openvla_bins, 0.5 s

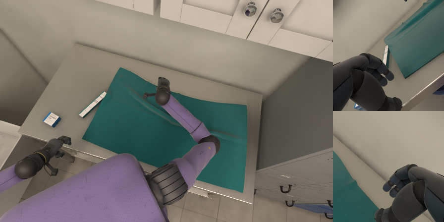R -35 -122 1060, -11 20 97, 17 -96 22, 35, tips 17 15 106, 26 65 107, 7 65 107. L -470 172 918, -3 28 96, -28 92 -28, 35, tips 17 -15 105, 26 -66 107, 7 -66 107. Camera 1034, 7 -42 -91

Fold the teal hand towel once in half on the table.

207 173 102 113 138 129 109 128 128 128 128 128 128 128 128 128 129 127 129 126 127 128 109 128 128 128 128 128 128 128 128 128
